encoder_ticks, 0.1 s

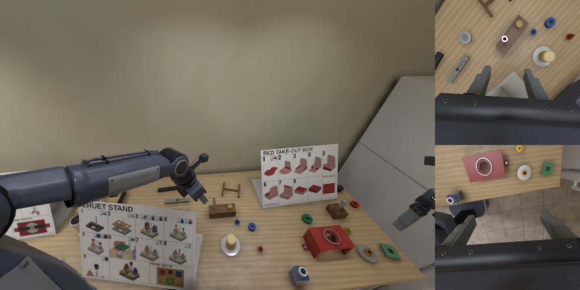R joints 37 -4 -9 83 -14 86 -48, 253 -536 338, 0 0 -100, 0 -100 0, 110. L joints -7 16 21 110 -21 48 -14, 423 61 241, 22 -25 -94, -79 -62 -2, 56. Torso joints 594. Base. Camera 59 -2 743, 80 -1 -60, -1 -100 0
2474,2006,1940,2995,1886,3022,1506,110,1972,2231,2286,3299,1805,2591,1883,56,594,0,0,2048

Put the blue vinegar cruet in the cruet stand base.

2474,2007,1940,2996,1886,3021,1505,110,1905,2259,2321,3309,1776,2592,1957,56,595,0,0,2048
